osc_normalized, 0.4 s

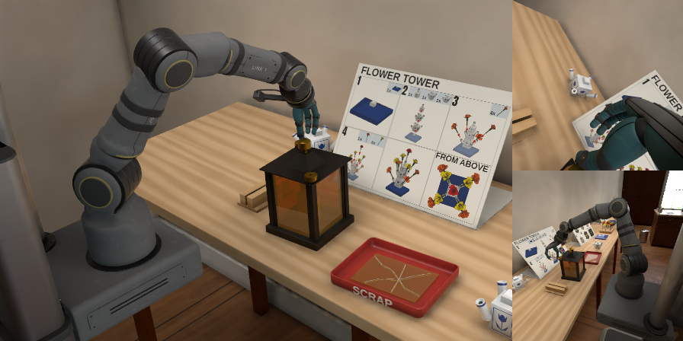R 550 -29 177, -1 0 -100, 92 38 0, 35, tips 15 17 105, 20 64 106, 5 65 106. Base. Camera -400 -1030 793, 55 70 -45, 75 -66 -10

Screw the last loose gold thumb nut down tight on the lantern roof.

[-0.148, -0.084, -0.016, 0.000, 0.000, 0.000, 0.09, -0.011, -0.013, -0.006, 0.000, 0.000, 0.000, 0.000, 0.000, 0.000, 0.000, 0.000, 0.000]
